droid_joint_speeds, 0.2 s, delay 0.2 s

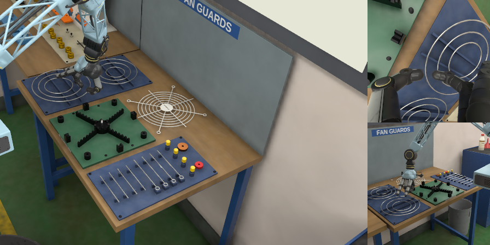R joints 3 54 29 103 -17 30 -83, 656 274 50, -11 23 -97, -38 89 26, 18, tips 0 -24 158, 30 123 159, 0 18 159, -30 123 159. Torso joints 637. Camera -142 -1101 1164, 57 53 -63, 74 -67 11

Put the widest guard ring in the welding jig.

[-0.03, 0.08, -0.04, -0.01, -0.04, -0.13, 0.01, 0.89, 0.000, 0.002, 0.005, 0.000, 0.008, -0.004, 0.000, 0.019, 0.008, 0.000, 0.008, -0.004, 0.000]
